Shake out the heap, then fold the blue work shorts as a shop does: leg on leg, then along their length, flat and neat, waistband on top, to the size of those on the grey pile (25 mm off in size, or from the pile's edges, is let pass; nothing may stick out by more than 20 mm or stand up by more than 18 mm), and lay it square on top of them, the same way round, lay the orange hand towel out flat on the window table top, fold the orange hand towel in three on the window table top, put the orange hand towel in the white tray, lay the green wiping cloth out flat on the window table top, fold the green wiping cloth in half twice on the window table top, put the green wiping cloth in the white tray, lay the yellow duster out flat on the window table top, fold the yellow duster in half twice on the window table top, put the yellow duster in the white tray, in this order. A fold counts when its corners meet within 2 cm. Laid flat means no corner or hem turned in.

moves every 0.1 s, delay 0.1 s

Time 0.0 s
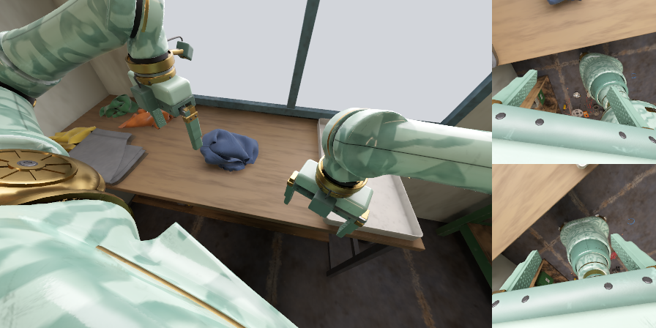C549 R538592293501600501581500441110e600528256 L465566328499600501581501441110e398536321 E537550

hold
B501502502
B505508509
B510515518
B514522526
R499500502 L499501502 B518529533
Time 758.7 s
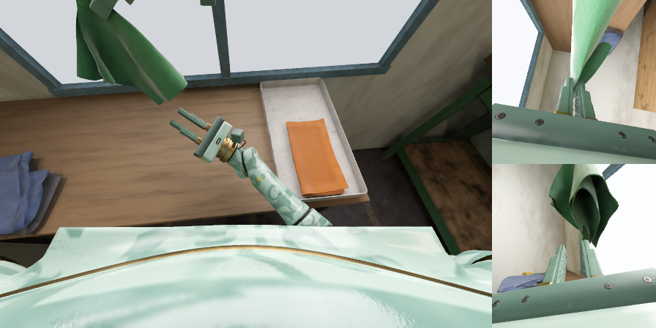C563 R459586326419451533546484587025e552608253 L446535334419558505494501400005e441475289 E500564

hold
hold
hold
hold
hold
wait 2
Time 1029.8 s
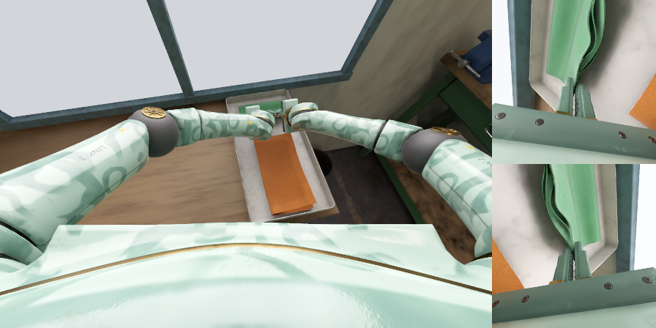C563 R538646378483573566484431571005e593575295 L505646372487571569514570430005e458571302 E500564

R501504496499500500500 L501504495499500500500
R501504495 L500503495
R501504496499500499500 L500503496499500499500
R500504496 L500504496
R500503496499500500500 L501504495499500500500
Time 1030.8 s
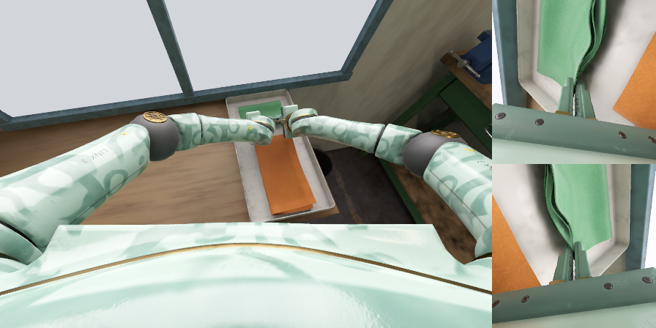C563 R538649375483575564484434573005e593576294 L506650368488574567515568428005e458572301 E500564

hold
hold
R500499500
hold
R500499500
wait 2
R500500500500500500507 L500500499500500500507
hold
R500499499500500500514 L500499500500500500514
R501499498500500500504 L500498500500500500504
hold
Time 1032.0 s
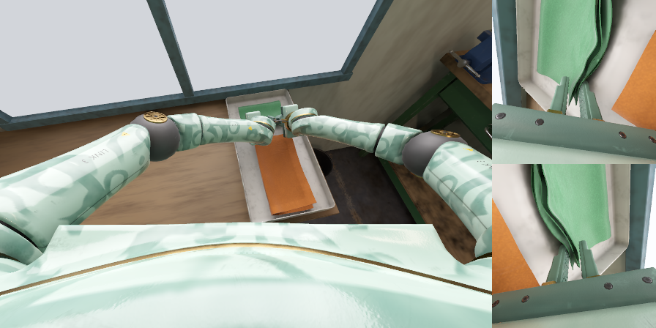C563 R538649375483575564484433573019e593576294 L506650368488574567515568428019e458572301 E500564

R500499499500500500497
hold
R500499500500500500504
hold
hold
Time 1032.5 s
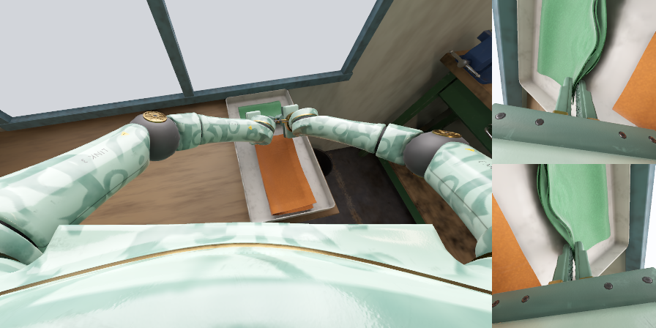C563 R539649375483575564484434573008e594576294 L506650368488574567515568428008e458572301 E500564

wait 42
R500499500500500500505 L500500499500500500505
L501499499
hold
R500500499
R500500499500500500504 L500499499500500500504
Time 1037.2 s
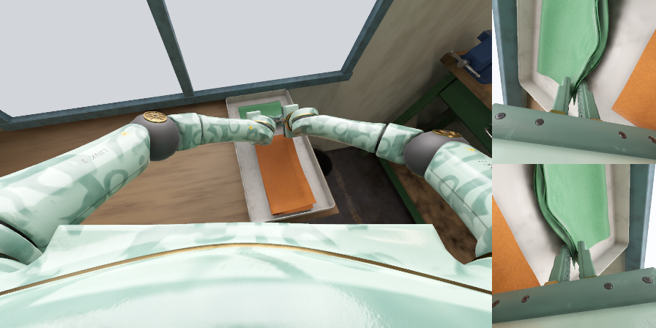C563 R539649375483575564484434573013e594576294 L506650368488574567515568428013e458572301 E500564

R500499498 L500499498
R500499496 L501499496
R501500494 L502500493
R502500491499500500500 L502500491499500500500
R502499490 L501500490e497498503
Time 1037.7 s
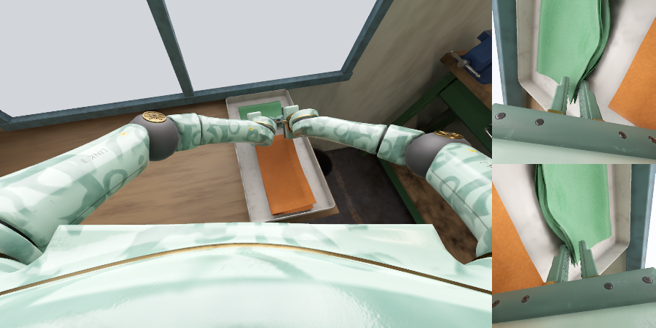C563 R539649373483575564484434573017e595576294 L507650366488574567515568428017e458573301 E500564

R502499490499500499504 L501500490498500499500
R501498490498500499500 L502499490
R501495490497500500497 L502496491497499500500
R502490489495500499500 L502490490495499499500
R502485489493500498500 L502484490493500498500
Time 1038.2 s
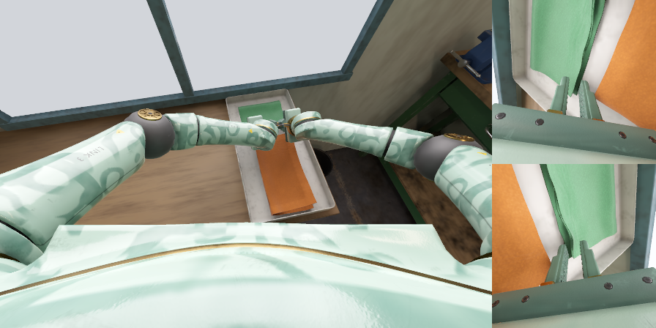C563 R540648368484577562483436575018e599575292 L508649361488576564515565426017e456572302 E500564

R502480490491500498500 L502480490491500498500
R502479490490500498500 L502479490490500498500
R502482492492500499500e505482508 L501482492492500499500
R502488494495500499500 L501489495495500499500
R501494497497500499500 L500495498
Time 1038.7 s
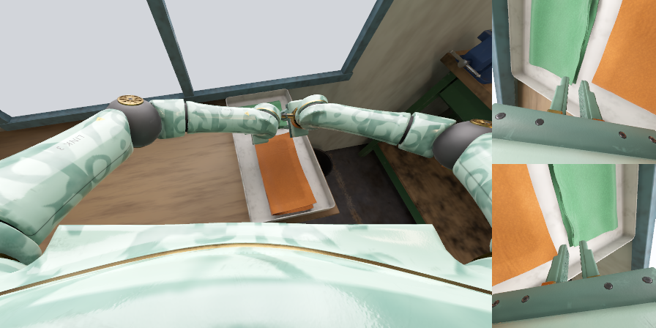C563 R541639363486585550482448583018e603568295 L509640356491585552517553417017e450566306 E500564

L500498499499500500500
hold
hold
hold
R499492495500500501505 L495492495500500500503
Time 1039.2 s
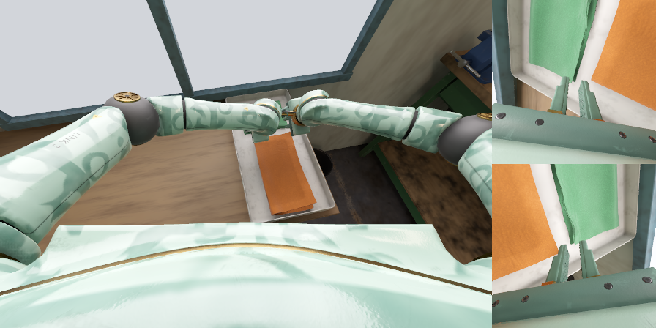C563 R541637362487587548481450585018e603566296 L509638356491586550518551416017e450566306 E500564

R500483490499499501506 L490484490500500499507
R501473483499499502500 L482475485499500499500
R502467478498499502504 L475468481499501499504e463481507
R503464478498499502500 L474464480499501498500
R503465479498498502503 L474463480498501498503
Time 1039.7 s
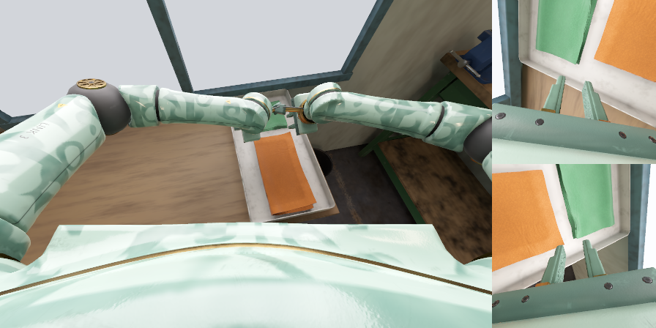C563 R542625354484587546481452585028e609561293 L501627349493586550518550415028e438561309 E500564

R502471481497499502500 L470468480497500499500
R502478483497501502500 L465475479497500499500
R502485484498502502500 L460484479497501499500
R502489485499503502503 L456489479497501500503
R502492486499504502500 L454489480497500500500
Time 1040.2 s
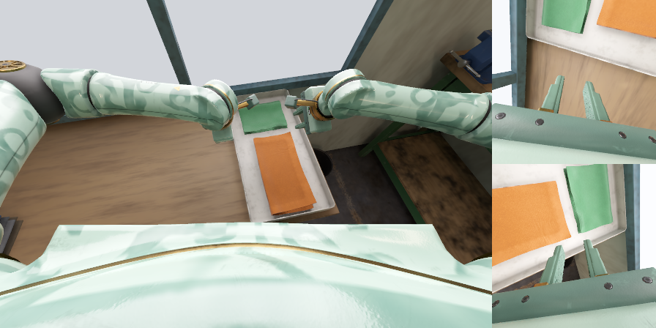C563 R544613345481588543484454587034e617554290 L483613338497589546518546413034e416552307 E500564

R502493487498504502500 L454488480497500499500
R502493487498503501500 L455488481496501499500
R502492487498503501504 L456487482496501499503
R503492487499503501500 L457488482497500499500
R504492487499503502500 L457489482497500499500
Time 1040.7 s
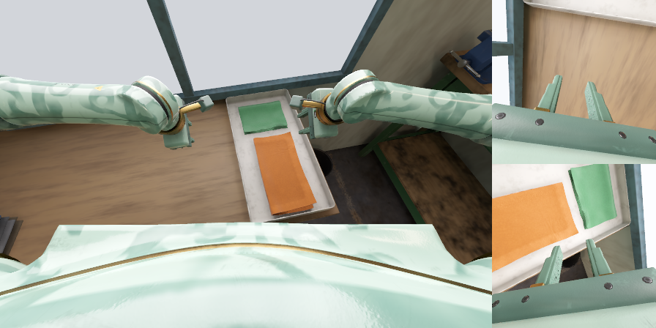C563 R545609338481589542491456589038e620552287 L459607328500591541518541410037e392546294 E500564

R504492486498504502500 L456489482496501499500
R503492486498504501500 L458489483497501499503
R502494489499502501500 L467490486498500500500
R502496493499501501505 L477492489498500500500
L489495495
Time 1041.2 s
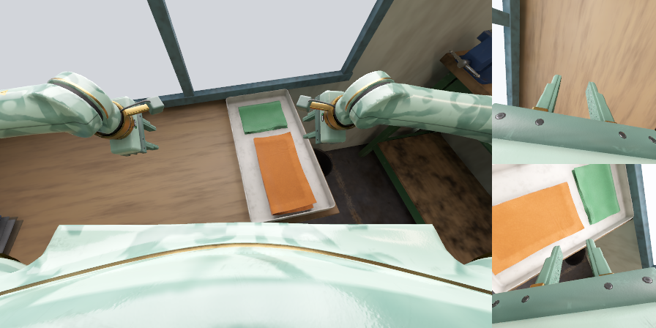C563 R547605332481589541497458590038e623550284 L439601319502593537517536409040e374540272 E500564

R500500499500501500497 L496498499
R500500500 L499500500
hold
hold
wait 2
B500501500
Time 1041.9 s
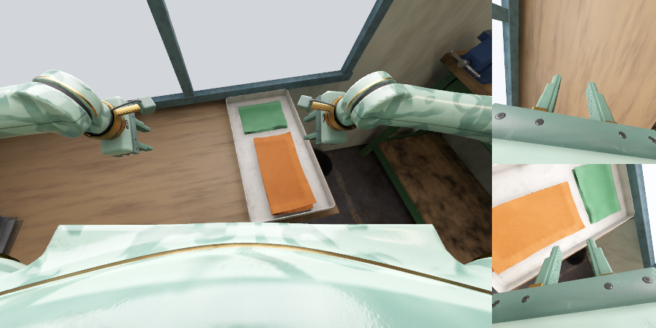C563 R547605331481589541498458591040e623550284 L437601318502593536517536408040e372539268 E500564

B500505502
B500511505
B500517507
B500522509
B501527511
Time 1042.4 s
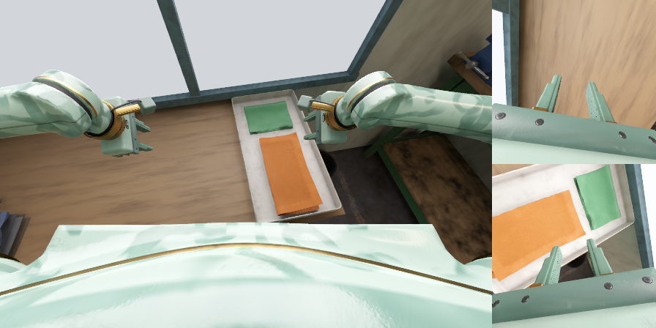C563 R546605331481589541498458591040e625550283 L437601318502593536517536408040e373539269 E500564

B501532514
B500537516
B500542518
B500546519
B500549520
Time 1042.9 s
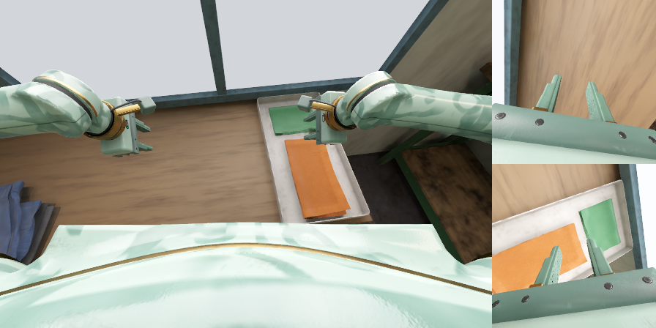C563 R546605331481589541498458591040e626550283 L437601318502593536517536408040e374539269 E500564

B500553522
B500555523
B499557524
B499559525
B500560525
